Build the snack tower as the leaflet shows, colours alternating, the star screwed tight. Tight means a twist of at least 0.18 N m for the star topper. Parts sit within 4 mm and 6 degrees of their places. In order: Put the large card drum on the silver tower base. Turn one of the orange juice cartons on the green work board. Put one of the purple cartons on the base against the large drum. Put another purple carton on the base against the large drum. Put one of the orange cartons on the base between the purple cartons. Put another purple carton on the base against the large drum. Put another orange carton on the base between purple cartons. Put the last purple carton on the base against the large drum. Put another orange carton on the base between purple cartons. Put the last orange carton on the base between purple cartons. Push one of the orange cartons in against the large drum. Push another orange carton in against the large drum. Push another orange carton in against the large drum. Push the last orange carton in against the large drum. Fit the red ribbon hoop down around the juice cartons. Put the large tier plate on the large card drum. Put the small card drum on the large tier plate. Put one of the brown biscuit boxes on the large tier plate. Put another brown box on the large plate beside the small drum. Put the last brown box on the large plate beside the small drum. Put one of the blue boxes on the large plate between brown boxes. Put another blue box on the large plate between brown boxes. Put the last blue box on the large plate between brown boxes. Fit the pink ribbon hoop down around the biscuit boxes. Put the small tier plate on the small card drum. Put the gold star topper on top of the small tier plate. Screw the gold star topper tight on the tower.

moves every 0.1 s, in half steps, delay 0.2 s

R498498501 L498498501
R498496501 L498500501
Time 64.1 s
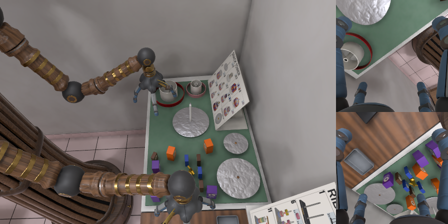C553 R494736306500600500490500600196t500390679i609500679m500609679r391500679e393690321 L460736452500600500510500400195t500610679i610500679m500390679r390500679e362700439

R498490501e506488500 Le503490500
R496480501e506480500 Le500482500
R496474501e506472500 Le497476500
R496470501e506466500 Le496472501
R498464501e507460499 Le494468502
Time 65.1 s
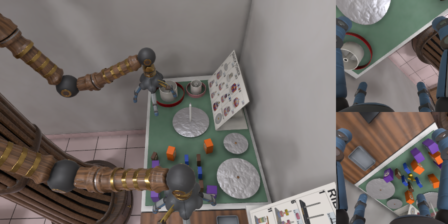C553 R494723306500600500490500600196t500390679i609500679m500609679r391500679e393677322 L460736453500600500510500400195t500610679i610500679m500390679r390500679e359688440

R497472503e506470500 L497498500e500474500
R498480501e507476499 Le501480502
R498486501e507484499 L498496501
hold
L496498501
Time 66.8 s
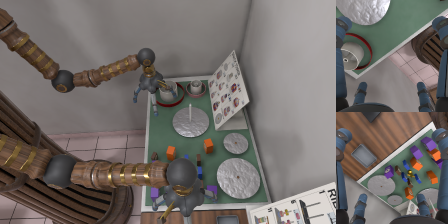C553 R495716306500600500491500600196t500390679i609500679m500609679r391500679e395670323 L460736452500600500509500400195t500610679i610500679m500390679r390500679e357683442

L481498493 B507506497
L482500492 B508507497
L482500492 B508507497
L479498492500498500500 B509507497
L478498490 B509508497
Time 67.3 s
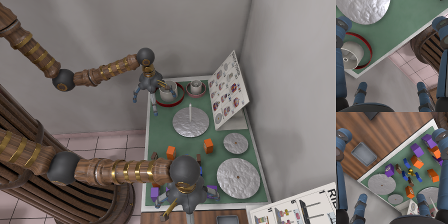C553 R498716308500600500491500600196t500390679i609500679m500609679r391500679e398670326 L460736452500600501509501400195t500610679i610500679m500390679r390500679e357684445

L477500489 B510509497
L475498490 B510509497
L474500488498498501500 B511509496
L474500488 B511509496
L473498487500498500500 B512510496
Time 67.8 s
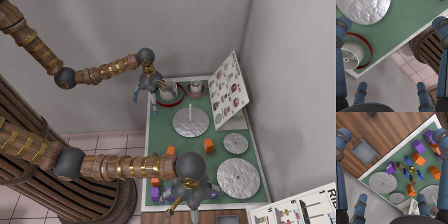C553 R502716311500600500493500600196t500390679i609500679m500609679r391500679e402670330 L460736453500600501509501400195t500610679i610500679m500390679r390500679e357686451

L471500488 B512510496
L473498487 B512511496
L471500488500498500500 B512511496
L470500487 B512511496
L470500487498498501500 B513511496
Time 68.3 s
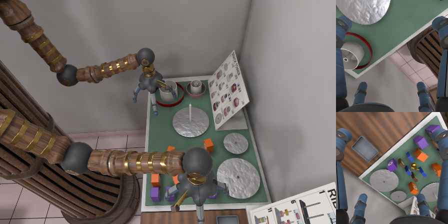C553 R507716314500600500494500600196t500390679i609500679m500609679r391500679e408670335 L460736452500600501509501400195t500610679i610500679m500390679r390500679e357687458

L471498485 B513511496
L471498485500498500500 B513511495
L470500487500498500500 B513511495
L470500487 B513511496
L470498487 B512511496
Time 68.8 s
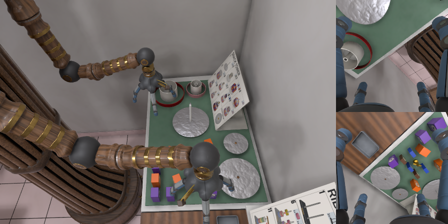C553 R512716318500600500496500600196t500390679i609500679m500609679r391500679e413670340 L460736452500600501509501400195t500610679i610500679m500390679r390500679e358688466

L470498487500498500500 B512511496
L471500485 B512510496
L473500487498498501500 B512510496
L474500488 B512510496
L474498488500498500500 B512510496
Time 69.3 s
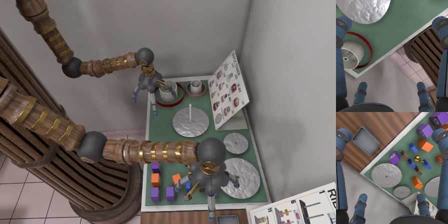C553 R517716321500600500498500600196t500390679i609500679m500609679r391500679e419670345 L459736453500600501509501400195t500610679i610500679m500390679r390500679e359689473

L474500488 B511510496
L474500488 B510509496
L475498490 B510509497
L475498490500498500500 B510508497
L478500490 B509508497
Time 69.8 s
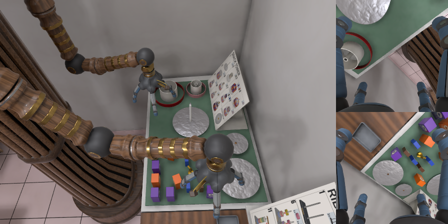C553 R522716324500600500499500600196t500390679i609500679m500609679r391500679e424670349 L459736453500600501509500400195t500610679i610500679m500390679r390500679e361689481

L481500490 B508507497
L482498492498498501500 B508507497
L481498493 B508507497
L483500493 B507506498
L485500495 B506505498
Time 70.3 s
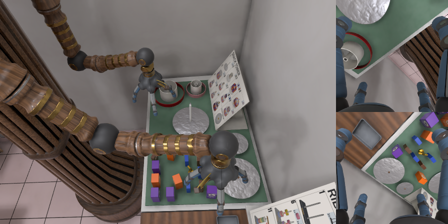C553 R526716326500600500500500600196t500390679i609500679m500609679r391500679e428670352 L459736453500600500510500400195t500610679i610500679m500390679r390500679e363689486

L488498495 B505504498
L488498495 B504504499
L488498495 B504503499
L490500498 B503503499
L494500500500498500500 B502502499
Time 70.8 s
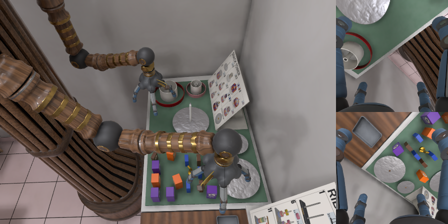C553 R528716327500600500501500600196t500390679i609500679m500609679r391500679e430670354 L459736453500600500509500400195t500610679i610500679m500390679r390500679e364688489

hold
L497498500 B501501500
hold
hold
R485506508t500501500i499500500m500499500r501500500 L502504511t500499500i499500500m500501500r501500500
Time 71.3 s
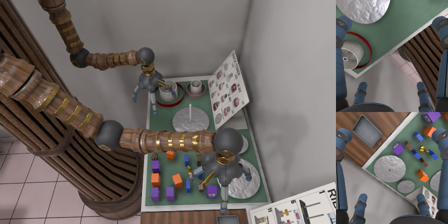C553 R529716328500600500501500600196t500390679i609500679m500609679r391500679e431670355 L459736453500600500510500400195t500610679i610500679m500390679r390500679e364688490

R467516513t500507500i494500500m500494500r506500500 L505508524t500493500i493500500m500507500r507500500
R439530524t500512500i488500500m500488500r512500500 L509516543t500488500i488500500m500512500r512500500
R414542533t500511500i489500500m500489500r511500500 L513524560t500489500i488500500m500512500r512500500
R401552536t500508500i489500500m500489500r511500500 L516530576t500492500i489500500m500511500r511500500
R400558537t500505500i489500500m500489500r511500500 L517534583500498500500t500495500i489500500m500511500r511500500
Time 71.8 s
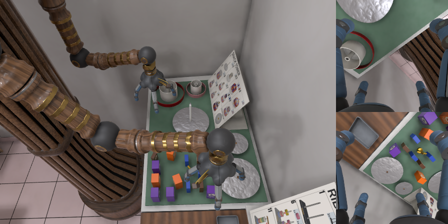C553 R519721331500600500501500600181t500400679i600500679m500600679r400500679e418677357 L462739460500600500509500400181t500600679i600500679m500400679r400500679e363688491

R401560539t500505500i489500500m500489500r511500500 L520538586t500495500i489500500m500511500r511500500
R403562538501498502500t500506500i489500500m500489500r511500500 L521542588500498497500t500494500i490500500m500510500r510500500
R404562536t500507500i489500500m500489500r511500500 L520542586t500493500i496500500m500504500r504500500
R403564535t500508500i489500500m500489500r511500500 L520542584502498499500t500492500i497500500m500503500r503500500
R401568536t500508500i489500500m500489500r511500500 L520544581t500500501i495500500m500505500r505500500
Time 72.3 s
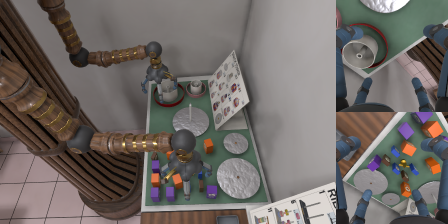C553 R492738342500600500500500600154t500410679i584500679m500584679r416500679e388687362 L467750483500600499511499401155t500590679i584500679m500416679r416500679e364688491

R404572536t500509500i489500500m500489500r511500500 L519546579t500490500i478500499m500522499r522500499
R407574534t500509500i489500500m500489500r511500500 L517542571t500498500i499500500m500501500r501500500
R414572530t500509500i488500500m500488500r512500500 L515540559t500492499i495500500m500505500r505500500
R432564522t500509500i488500500m500488500r512500500 L513536545503498497500t500502499i511500500m500489500r489500500
R451556517t500510500i488500500m500488500r512500500 L509528532
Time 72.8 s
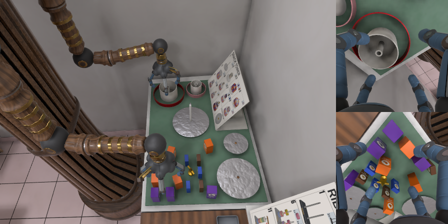C553 R466758351500600500500500600124t500424679i567500679m500567679r433500679e361688364 L472762504499600499511499401135t500581679i574500679m500426679r426500679e371689490

R468540512t500512500i487500500m500487500r513500500 L506518522
R481522506t500512500i487500500m500487500r513500500 L503510513t500501500
R491510502t500512500i487500500m500487500r513500500
Rt500513500i487500500m500487500r513500500 L497500500
Rt500513499i487500499m500487499r513500499
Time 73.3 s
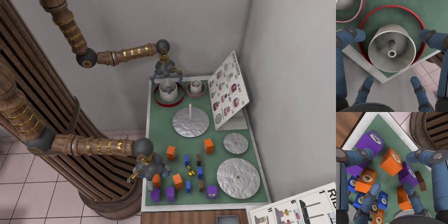C553 R456769355500600500500500600088t500441679i549500679m500549679r451500679e353687365 L475768512500600500512500401144t500582679i582500679m500418679r419500679e373689489

Rt500513499i493500499m500493499r506500499
Rt500513500i494500500m500494500r506500500
Rt500512500i496500500m500496500r504500500
R497498500t500502499i494500498m500494498r506500498
Rt500510495i481500492m500481492r519500492 L497496500
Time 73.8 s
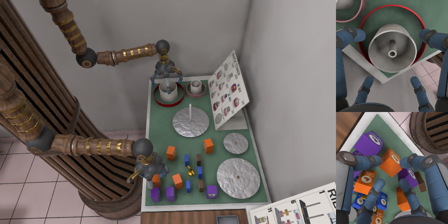C553 R457769355500600500500500600054t500461679i535500679m500535679r465500679e353688365 L475768511500600500512500401145t500583679i582500679m500418679r418500679e373689489

R497498500t500501499i498500499m500498499r502500499
Rt500509498i491500497m500491497r509500497
Rt500513496i486500493m500486493r514500493
Rt500515494i482500490m500482490r518500490
Rt500493504i511500505m500511505r489500505 L499506498
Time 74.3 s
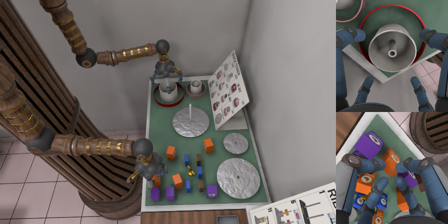C553 R456769355500600500500500600033t500471676i523500675m500523675r477500675e353687365 L474768511500600500512500401145t500583679i582500679m500418679r418500679e373689489

Rt500488506i520500509m500520509r480500509 L497516497
L497526497
L499536498
L497536500
L497526500499500498500
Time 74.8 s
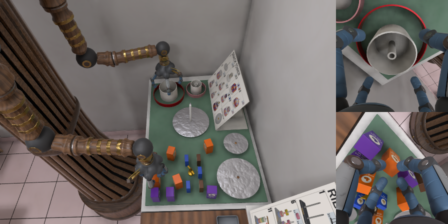C553 R456769355500600500500500600043t500468678i531500678m500531678r469500678e353687365 L474773511500600500512500401145t500583679i582500679m500418679r418500679e374689489

L497516500
L497508500
L497502500
hold
hold
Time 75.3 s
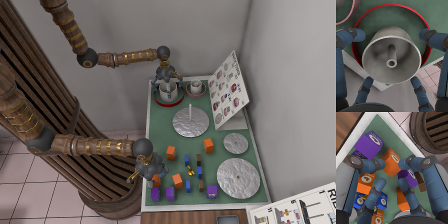C553 R456769355500600500500500600045t500468679i532500678m500532678r468500678e353687365 L474779511500600500512500401145t500583679i582500679m500418679r418500679e374689489

hold
Lt500492500i494500500m500506500r506500500
Lt500487500i489500500m500511500r511500500
Lt500488500i488500500m500512500r512500500
Li495500500m500505500r505500500
Lt500499500i495500500m500505500r505500500
Lt500499500i496500500m500504500r504500500
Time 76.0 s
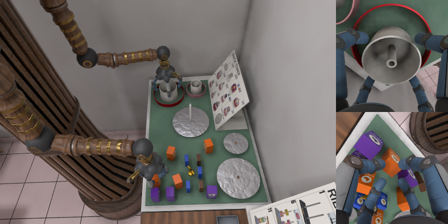C553 R456769355500600500500500600045t500468679i532500678m500532678r468500678e353687365 L474779511500600500512500401122t500570679i571500679m500429679r429500679e374689489

Lt500490499i484500498m500516498r516500498
Lt500498500i498500500m500502500r502500500
Lt500492499i488500498m500512498r512500498
Lt500486498i480500497m500519497r520500497
Lt500490499i485500498m500515498r515500498
Lt500494499i490500499m500509499r510500499
Lt500496500i493500500m500506500r506500500
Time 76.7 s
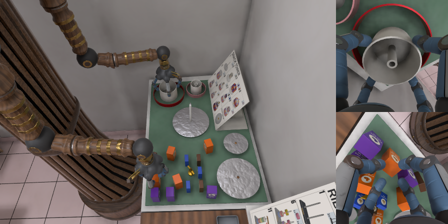C553 R456769355500600500500500600045t500468679i532500678m500532678r468500678e353687365 L474779511500600500512500401114t500568679i567500679m500434679r433500679e374689489

Lt500498500i496500500m500504500r504500500
Lt500499500i497500500m500502500r503500500
L497496500t500499500i499500500m500501500r501500500
L497492500t500500499
L499478498m500501500
L499456498t500498500i496500500m500503500r503500500
L500434494t500495500i493500499m500506499r506500499
L505416488t500494500i491500499m500508499r508500499
L510408481t500495500i493500499m500507499
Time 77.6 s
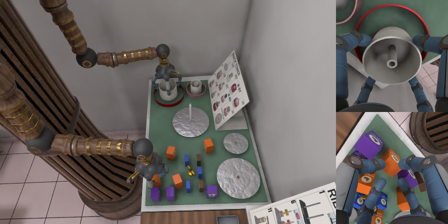C553 R456769355500600500500500600045t500468679i532500678m500532678r468500678e353687365 L474772511501600500512500401116t500568678i568500679m500433679r433500679e372689489

L513408473t500497500i495500500m500505500r505500500
L520412462t500498500i497500500m500503500r503500500
L526418454t500499500i498500500m500501500r502500500
L528426447i499500500r501500500
L532432440t500500499m500501500
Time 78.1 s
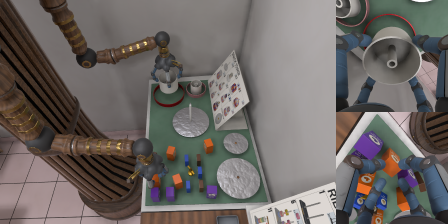C553 R456769355500600500500500600045t500468679i532500678m500532678r468500678e353687365 L478747503501600500512500401115t500568679i567500679m500433679r433500679e376689488

L535438434t500499500i498500500
L540446430t500498499i496500499m500503499r504500499
L542454426t500495500i493500499m500506499r507500499
L540462425m500507499
L541472422t500496500m500505500e553488464
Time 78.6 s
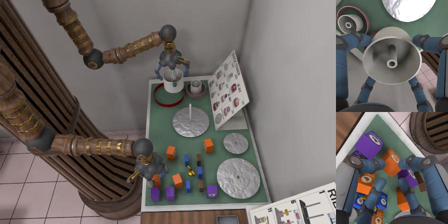C553 R456769355500600500500500600045t500468679i532500678m500532678r468500678e353687365 L489731486501600500512500401115t500568678i568500679m500433679r433500679e389687482

L541482419t500498500i496500500m500504500r504500500
L538490416t500499500i497500500m500502500r503500500
L539496420i498500500m500501500r501500500
L537504430t500499500i498500500
L532508443m500502500r502500500
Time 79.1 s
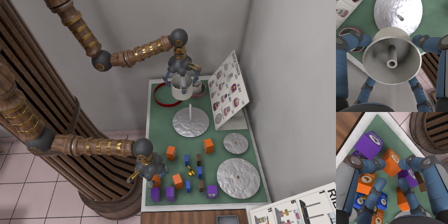C553 R456769355500600500500500600045t500468679i532500678m500532678r468500678e353687365 L500726463500600500512500401115t500568679i568500679m500433679r433500679e402684473

L523510459t500498500i496500500m500503500r504500500
L513506475i495500499m500504499
L505502488
L499500496r504500499
Li497500500m500503500
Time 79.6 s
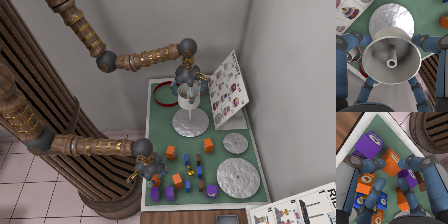C553 R456769355500600500500500600045t500468679i532500678m500532678r468500678e353687365 L508728451500600500512500401115t500568679i567500679m500433679r433500679e408681468

Lm500502500r503500499
hold
L498498501
Lm500503500
L498498504
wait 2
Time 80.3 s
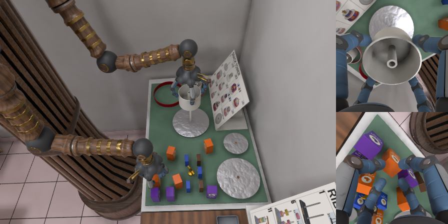C553 R456769355500600500500500600045t500468679i532500678m500532678r468500678e353687365 L508728451500600500512500401115t500568679i568500679m500433679r433500679e407681469

hold
Rt500495500i503500500m500493500r498500500
Rm500484492
Rm500484492
Rm500485492
Rm500486491
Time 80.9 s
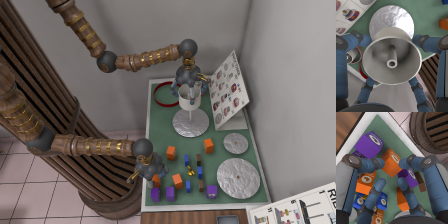C553 R456769355500600500500500600039t500464679i534500678m500522675r466500678e353687365 L508728451500600500512500401115t500568679i568500679m500433679r433500679e407681469

Rm500486490
Rm500486490
Rm500487489
Rm500488488
Rm500489488
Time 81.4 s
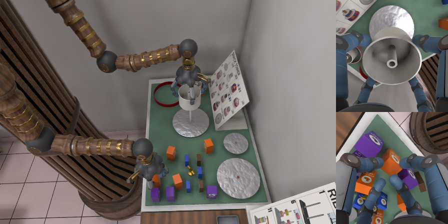C553 R456769355500600500500500600019t500463679i535500678m500501661r466500678e353687365 L508728451500600500512500401115t500568679i568500679m500433679r433500679e407681469

Rm500489487
Rm500490487
Rm500491487
Rm500492486
Rm500492486
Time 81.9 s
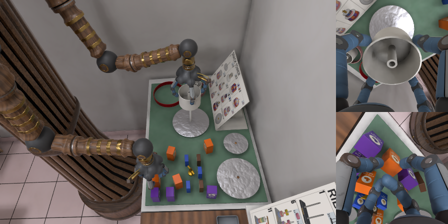C553 R456769355500600500500500600002t500463679i535500678m500484642r466500678e353687365 L508728451500600500512500401115t500568679i568500679m500433679r433500679e407681469

Rm500493486
R497498503m500495487
Rm500497490
Rm500499492
Rm500500494
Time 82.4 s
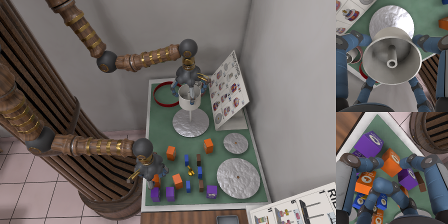C553 R456769355500600500500500600000t500463679i535500678m500474621r466500678e353687365 L508728451500600500512500401115t500568679i568500679m500433679r433500679e407681469

Rt500509503m500501496
Rt500514500
Rt500522492
Rt500526487
Rt500524487
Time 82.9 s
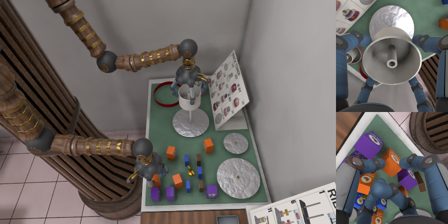C553 R456769355500600500500500600000t500474680i535500678m500474613r466500678e353687365 L508728451500600500512500401115t500568679i568500679m500433679r433500679e407681469

Rt500519489
Rt500518488
Rt500517487
Rt500516487
Rt500516486
